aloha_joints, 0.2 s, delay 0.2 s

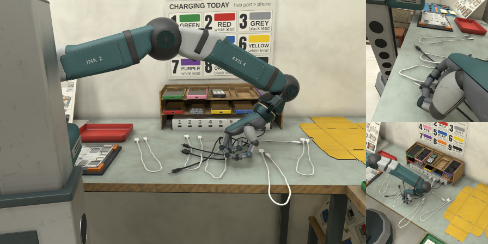R joints 86 68 51 103 -132, 63 -509 843, -47 21 -86, 53 84 -9, 0, tips 18 36 106, 19 55 108, 7 44 65. Torso joints 585. Base. Camera -654 -263 1178, 95 -14 -29, -15 -99 -3
[1.495, 1.180, 0.895, 1.806, -2.299, 0.00, 0.018, 0.036, 0.106, 0.019, 0.055, 0.108, 0.007, 0.044, 0.065, 0.585, 0.000, 0.000, 0.000]

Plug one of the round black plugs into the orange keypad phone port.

[1.489, 1.110, 0.949, 1.741, -2.139, 0.00, 0.021, 0.056, 0.093, 0.023, 0.037, 0.095, 0.007, 0.045, 0.063, 0.585, 0.000, 0.000, 0.000]
